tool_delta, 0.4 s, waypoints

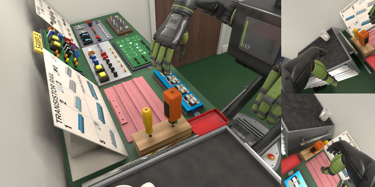R 61 359 511, -3 100 4, -63 1 -78, 61, tips 15 9 124, 21 85 126, 4 85 126, -12 85 121, -28 87 109. L 244 307 293, 0 100 0, 87 0 49, 96, tips 15 12 123, 21 -106 124, 4 -106 125, -13 -107 122, -28 -104 102. Base. Camera 1431, -7 68 73, 100 10 0

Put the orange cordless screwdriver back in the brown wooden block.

R439421538498503443499t500500500i500500500m500500500l500499500 L500500500500500500500
